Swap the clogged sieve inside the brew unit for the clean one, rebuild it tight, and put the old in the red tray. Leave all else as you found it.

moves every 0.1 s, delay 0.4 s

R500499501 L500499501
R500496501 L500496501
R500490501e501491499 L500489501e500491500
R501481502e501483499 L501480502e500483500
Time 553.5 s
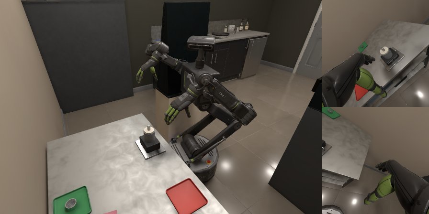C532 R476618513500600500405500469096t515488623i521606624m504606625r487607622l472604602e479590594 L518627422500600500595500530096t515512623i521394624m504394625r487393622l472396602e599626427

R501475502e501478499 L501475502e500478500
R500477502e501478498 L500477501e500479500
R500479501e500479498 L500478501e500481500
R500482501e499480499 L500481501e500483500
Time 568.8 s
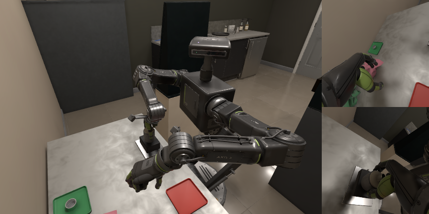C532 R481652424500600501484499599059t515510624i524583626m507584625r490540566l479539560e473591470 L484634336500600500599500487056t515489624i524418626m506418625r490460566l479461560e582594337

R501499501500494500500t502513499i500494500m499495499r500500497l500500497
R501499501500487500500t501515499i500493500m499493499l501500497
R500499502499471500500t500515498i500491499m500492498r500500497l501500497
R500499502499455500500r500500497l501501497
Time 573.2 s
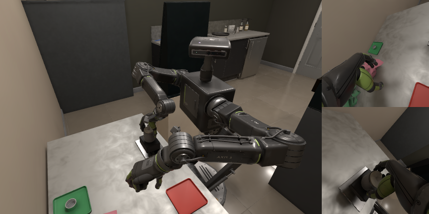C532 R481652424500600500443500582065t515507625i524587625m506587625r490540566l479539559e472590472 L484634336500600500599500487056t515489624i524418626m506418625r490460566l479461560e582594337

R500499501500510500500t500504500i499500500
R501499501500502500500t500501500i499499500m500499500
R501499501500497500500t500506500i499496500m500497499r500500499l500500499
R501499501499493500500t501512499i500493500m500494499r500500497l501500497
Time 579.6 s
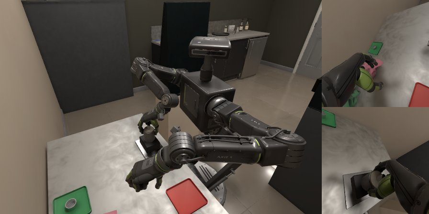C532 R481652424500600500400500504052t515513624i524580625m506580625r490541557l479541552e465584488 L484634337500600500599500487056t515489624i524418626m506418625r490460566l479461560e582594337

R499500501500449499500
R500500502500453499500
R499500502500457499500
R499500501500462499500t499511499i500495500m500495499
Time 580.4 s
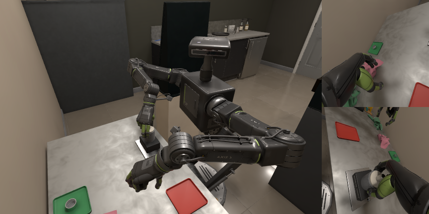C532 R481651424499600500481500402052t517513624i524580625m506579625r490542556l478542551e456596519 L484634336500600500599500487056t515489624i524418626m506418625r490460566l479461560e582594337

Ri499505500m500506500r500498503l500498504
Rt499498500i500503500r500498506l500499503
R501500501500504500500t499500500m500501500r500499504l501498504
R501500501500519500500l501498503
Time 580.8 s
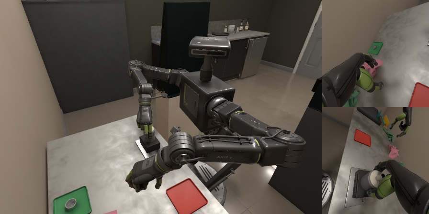C532 R481651424499600500505500400058t517510624i524583625m506582625r490542556l478542551e455600521 L484634336500600500599500487056t515489624i524418626m506418625r490460566l479461560e582594337

R501499501500533500500t499500500r500500502l501499503e502490488
R501498501500541500500
R501498501500546500500r500500502l500500502
R501498501500549501500r500500502
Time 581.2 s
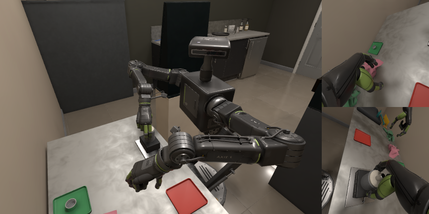C532 R481652424500600500499500400065t516507624i524587625m506587625r490540561l479539556e455598520 L484634337500600500599500487056t515489624i524418626m506418625r490460566l479461560e582594337

R501499500500552501500r500500502
R501499500500554501500r500500502l500501501
R501499501500554501500
R501499502501554500500e524484452
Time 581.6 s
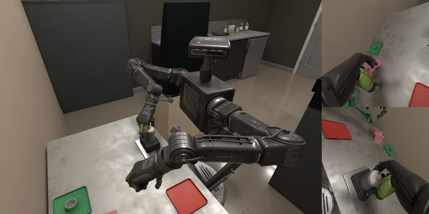C532 R481652424501600500440501420065t515506624i524587625m506587625r490540564l479539558e457592508 L484634337500600500599500487056t515489624i524418626m506418625r490460566l479461560e582594337

R501499502501555500500e525484457
R502498502501555500500
R502499501501554500500
R501499501500554500500
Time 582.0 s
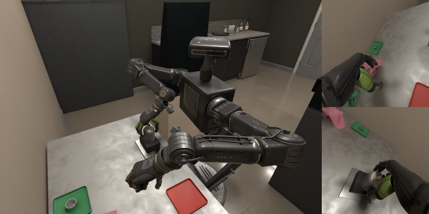C532 R481652423500600499402500478065t515506624i524587625m506587625r490540566l478539559e462589492 L484634336500600500599500487056t515489624i524418626m506418625r490460566l479461560e582594337

R501499501500554500500
R501500502500553500500t500505500i500494500m500495500e507508485
R501500502500553501500
R501498501500548501500t500505500i500494500m500495500
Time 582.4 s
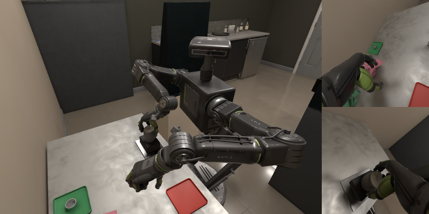C532 R481652424500600500424500565065t515506624i524587625m506587625r490540566l478539560e471588474 L484634336500600500599500487056t515489624i524418626m506418625r490460566l479461560e582593337

R501499501500530500500t500504500i500496500m500495500
R501499501500512500500t500504500i499500500
R501499501t500504500i499498500m500498499
R501499501500498500500t501510499i499495500m500496499r500500497l501500498
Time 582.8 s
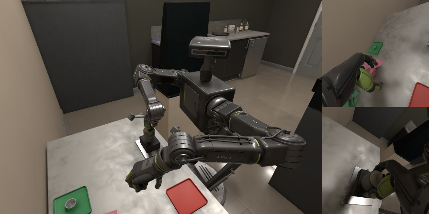C532 R481652424499600500495500600057t515510624i524582625m506583625r490540566l478539560e472591470 L484634336500600500599500487056t515489624i524418626m506418625r490460566l479461560e582594337

R501499501500494500500t501514498i499492499m500494498e504496497
R501499501499486500500r500500497l501500497
R500499502499469500500t499514498i499490499m500492498r500500497
R500499502500454499500m500492499l500500498
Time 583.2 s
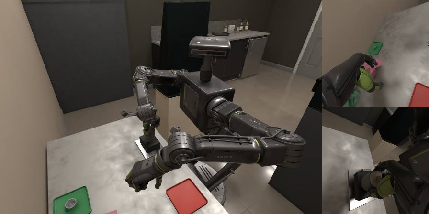C532 R481651424500600501514499599054t515512624i524582625m506581626r490540566l478539560e472592470 L484634337500600500599500487056t515489624i524418626m506418625r490460566l479461560e582594337

R500499501500448500500r500500497l500500498
R500499501500448500500l500500498
R500499501500448500500r500501497l500501498
R500499501500448500500
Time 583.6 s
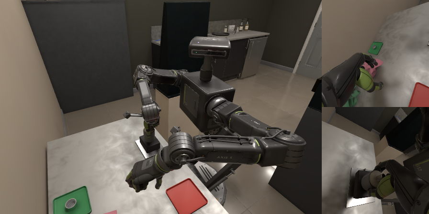C532 R481652424500600500479500598052t516513624i524580625m506580625r490540562l479539556e473589471 L484634336500600500599500487056t515489624i524418626m506418625r490460566l479461560e582594337

R500499501500448499500t501515499i500492500r500501498l500501498
R500499501500448499500
R500499501499448500500r500501498l500501498
R500499501500447500500e478513543
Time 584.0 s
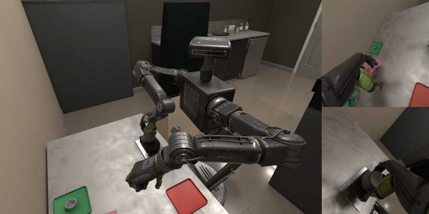C532 R481651424500600500415500553052t515513624i524580625m506580625r490541559l479540554e470585478 L484634337500600500599500487056t515489624i524418626m506418625r490460566l479461560e582594337

R499500501500447500500t501514498i499494499m501495499r499501499
R499500502500448499500r499501499
R499500502500449499500t500513498
R499500502500451500500t499513499
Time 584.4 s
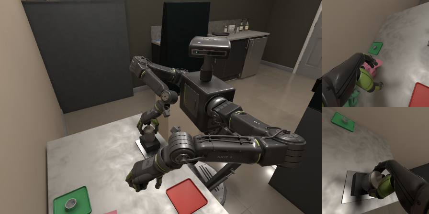C532 R481651424500600500401500487052t515512624i524579626m506579625r490541557l478541552e465584490 L484634337500600500599500487056t515489624i524418626m506418625r490460566l479461560e582594337

R499500502500455500500t499514499
R499500502500458499500
R499500501500467499500t499507500i499496500m500497500
R499500501500481499500t500499500i500499500m500499500
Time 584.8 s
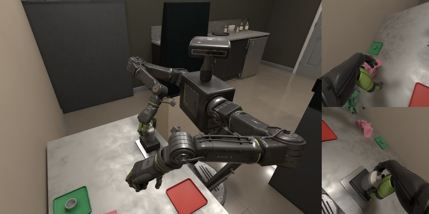C532 R481651424500600500440500420052t516512624i524579625m506579625r490543556l478542551e457592511 L484634337500600500599500487056t515489624i524418626m506418625r490460566l479461560e582594337

R499500501500492499500t500497500i500502500m500502500
Rt499496500i500504500m500504500
R500500502t499495500i500506500m500507500r500499502l500499501
Ri499505500m500505500r500498506l501497503
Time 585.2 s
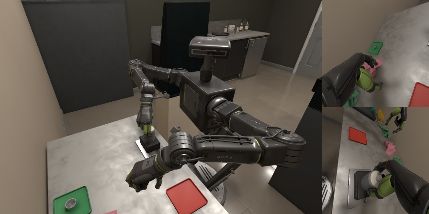C532 R481651424499600499498499400053t516512625i524580625m506580625r490543556l478542551e455599521 L484634337500600500599500487056t515489624i524418626m506418625r490460566l479461560e582594337

Rt499498500r500499504l501498505
R501500501501509500500t499500500i499500500r500499503
R501500501501525500500r500499505l500500502
R501499501500537500500l500500502e502488486
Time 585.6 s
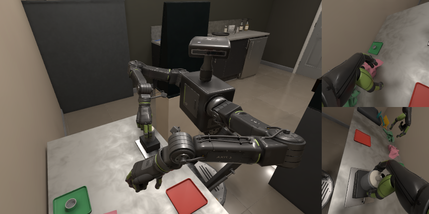C532 R480651424500600499505499400061t516508625i525584625m506584625r490542556l478541551e455600521 L484634336500600500599500487056t515489624i524418626m506418625r490460566l479461560e582594337

R501498501500543501500r500500504
R501498500500547501500l501500502
R501498500500551501500
R501498501500553501500l500500502
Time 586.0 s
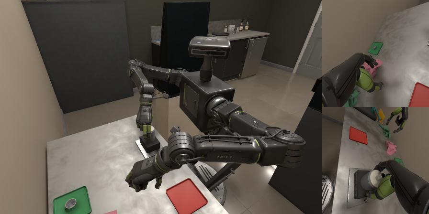C532 R481651424500600501487501401065t515506625i523587625m506587625r490540562l478539556e456597520 L484634337500600500599500487056t515489624i524418626m506418625r490460566l479461560e582594337

R501499501500554501500
R501499501500554501500l500500501e520488449
R501499502501554500500e525483454
R501498502501555500500
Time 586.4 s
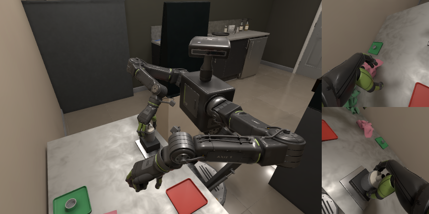C532 R481651424500600500420500440065t515506625i523587625m506587625r490540566l479539558e459590501 L484634336500600500599500487056t515489624i524418626m506418625r490460566l479461560e582594337

R502498501500555500500
R502500501500554500500
R501500502501553500500e512509476
R501499502501553500500i500499500m500499500
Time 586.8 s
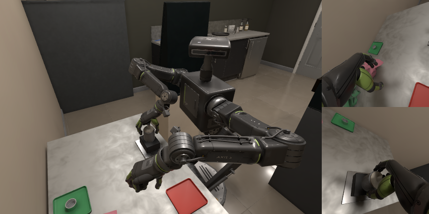C532 R481651424500600499401500517065t515506625i523587625m506587625r490540566l478539559e468585481 L484634336500600500599500487056t515489624i524418626m506418625r490460566l479461560e582594337

R501499501500554500500t500504500i500495500m500495500e506507487
R502499501500554500500
R501499501500541501500t500504500i500495500m500495500
R500499502500522500500t500504500i501500500m500495500
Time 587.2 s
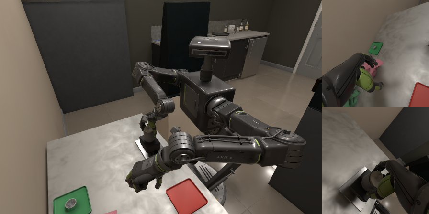C532 R481651424500600500437500578065t515506625i523587625m506587625r490540566l478539559e472588473 L484634336500600500599500487056t515489624i524418626m506418625r490460566l479461560e582594337

R501499502t500504500m500499500
Rt500499500i500499500
R501499501500496500500t501505500i499496500m500497500r500500499
R501499501500492500500t501511499i499494500m500494499r500500497l501500497
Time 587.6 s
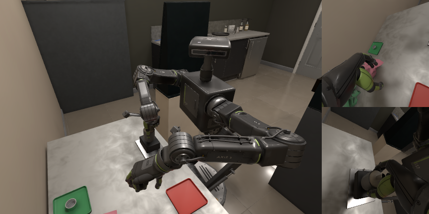C532 R481651424500600501507499600057t515510625i523582625m506582625r490540566l478539559e473591470 L484634336500600500599500487056t515489624i524418626m506418625r490460566l479461560e582593337

R500499501499479500500t501515498i499493499m500492498
R500499501499462500500t500513498r500500497
R500499501500451500500t500514498i500491499m500491498r500500497l501501497e504487503
R499498501500448500500
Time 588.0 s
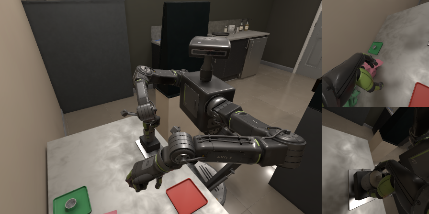C532 R482651424500600501512499599055t515511625i524581625m506581625r490540566l478539559e472591470 L484634336500600500599500487056t515489624i524418626m506418625r490460566l479461560e582594337

R499498501499448500500r500500497
R499498501499448500500r500501497l500500498
R499499501500448500500
R499499500500448500500m500493499r500501497l500500498e485498528
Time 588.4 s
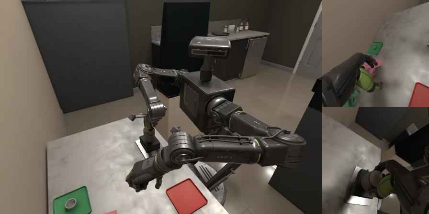C532 R482651424500600500462500593052t515513624i523581625m506580625r490540562l479539556e473588471 L484634337500600500599500487056t515489624i524418626m506418625r490460566l479461560e582594337

R500499500500448500500
R500499501499448500500
R499499501499448499500t502514499i499494500r500501499l500501499e479514546
R499499501500447499500m500494499
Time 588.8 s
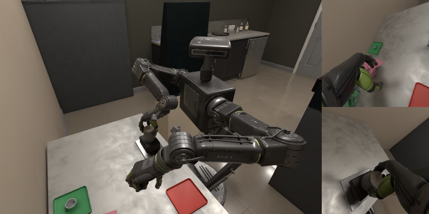C532 R481651424500600500404500528052t514512624i524579625m506579625r490541558l479540553e468584483 L484634337500600500599500487056t515489624i524418626m506418625r490460566l479461560e582594337

R500499501500448500500r499502499
R500500501500449500500t500514499i500495499m500495499l500501500
R500500501500452499500
R500500502500456499500
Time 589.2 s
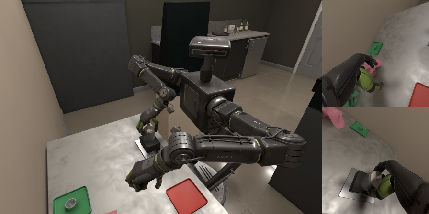C532 R481651424500600500408500460052t515512624i524579625m506579625r490541557l479540552e461586497 L484634337500600500599500487056t515489624i524418626m506418625r490460566l479461560e582594337

R500500502500461499500
R499500501500473499500t499514499i499493500m500494499
R499500501500486499500
R500498502500494499500
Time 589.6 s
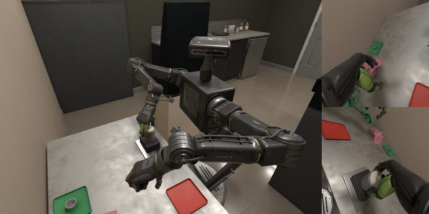C532 R481651424500600500462500407052t516512624i524580625m506579625r490543556l478542551e456594516 L484634337500600500599500487056t515489624i524418626m506418625r490460566l479461560e582594337

R500497502
R500495501
R501493501
R501493501
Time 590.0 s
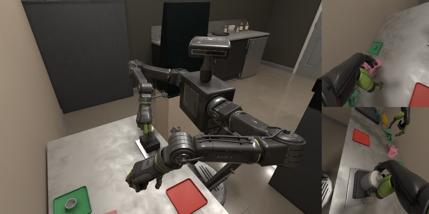C532 R481650424500600499504499400052t516512625i524580625m506579625r490543556l478542551e455599521 L484634336500600500599500487056t515489624i524418626m506418625r490460566l479461560e582594337

R501495502
R501496502t501512498i500493499
R501497501t502512499
Rt502511499i500494499m500495499
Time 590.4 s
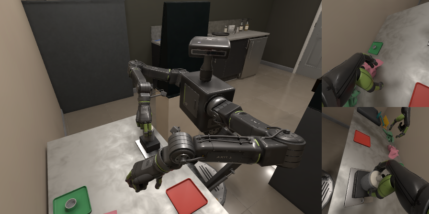C532 R480649424500600499505499400052t514512625i524580626m506580626r490543556l478542551e455599521 L484634337500600500599500487056t515489624i524418626m506418625r490460566l479461560e582594337

Rm500496499
Rt501510499
R500498502
R499492504
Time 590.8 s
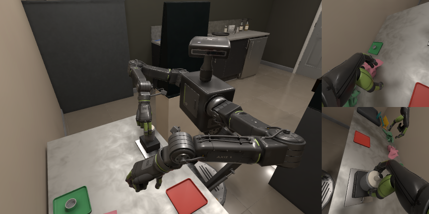C532 R481648424501600500505500400051t514513624i524580625m506578625r490543556l478542551e455599521 L484634337500600500599500487056t515489624i524418626m506418625r490460566l479461560e582594337

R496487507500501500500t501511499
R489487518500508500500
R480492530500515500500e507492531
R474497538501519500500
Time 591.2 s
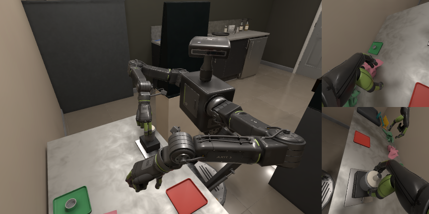C532 R480648424501600500505500400052t514512624i525580625m506578625r490543556l478542551e455599522 L484634336500600500599500487056t515489624i524418626m506418625r490460566l479461560e582594337

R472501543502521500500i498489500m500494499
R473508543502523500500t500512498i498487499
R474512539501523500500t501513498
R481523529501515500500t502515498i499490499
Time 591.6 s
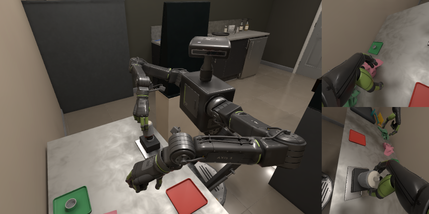C532 R475643430500600499494499400052t515514624i525583625m506579625r490543556l478542551e457596530 L484634336500600500599500487056t515489624i524418626m506418625r490460566l479461560e582594337

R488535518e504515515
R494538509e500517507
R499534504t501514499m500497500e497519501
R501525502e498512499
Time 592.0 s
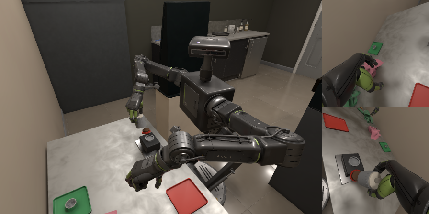C532 R462647449500600499458499409052t515512624i524581625m506577625r490543556l478542551e463600549 L484634337500600500599500487056t515489624i524418626m506418625r490460566l479461560e582594337

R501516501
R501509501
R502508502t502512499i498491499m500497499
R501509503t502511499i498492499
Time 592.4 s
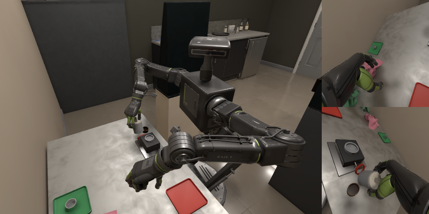C532 R459663452501600500457501410052t515512624i524581625m506577625r490543556l478542551e462607551 L484634336500600500599500487056t515489624i524418626m506418625r490460566l479461560e582594337

R500507502t501507500i499494500m500499500
Rt500502500i500498500m500501500
Rt499498500i501501500m500502501
Rt499495500i501503500m500504500
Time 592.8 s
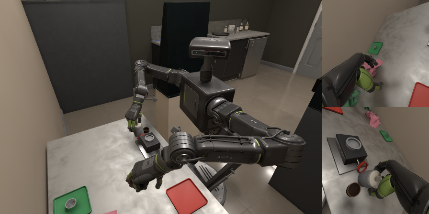C532 R460667452500600500457500410049t515515624i524582625m506576625r490543556l478542551e462608551 L485634336500600500599500487056t515489624i524418626m506418625r490460566l479461560e582594337

Rt500494500i500505500m500506500
Rt500489500i500511500m500513500r500499502l500500502
R500498501i499506500r500498506l501498505
Ri499502500r500499504l500499503
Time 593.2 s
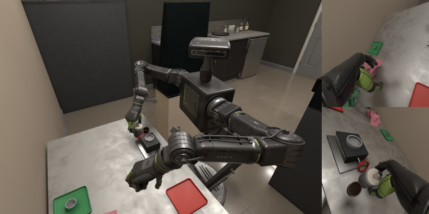C532 R460668452500600500457500410050t515515624i524583625m506577625r490543556l478542551e462609551 L484634337500600500599500487056t515489624i524418626m506418625r490460566l479461560e582594337

Rr501497504l501498505
R501498501i500499500r501498504
R501497501
R501492501r500500502l500500502
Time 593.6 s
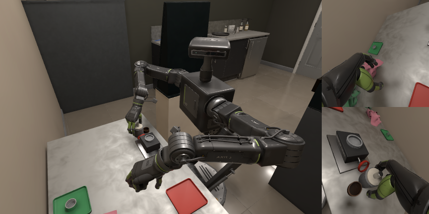C532 R460669452501600500457500410070t515505624i524592626m506588625r490542558l478541553e462609551 L484634337500600500599500487056t515489624i524418626m506418625r490460566l479461560e582594337

R500485501r499501501
R501472501r499501501
R502461499r500501501
R509461490
